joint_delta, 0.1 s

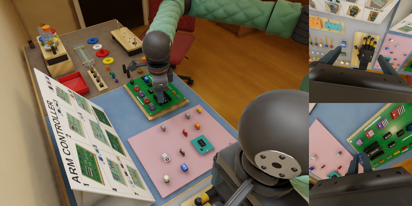R joints 94 58 -84 111 95 -97 76, 719 -307 74, 0 1 -100, -38 -93 0, 14. L joints 104 37 -83 93 -78 105 -122, 806 147 233, 0 0 -100, 0 -100 0, 110. Torso joints 453. Camera 975 213 628, -29 -65 -71, -89 46 -6

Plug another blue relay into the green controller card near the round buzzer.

R493529511499496488280494
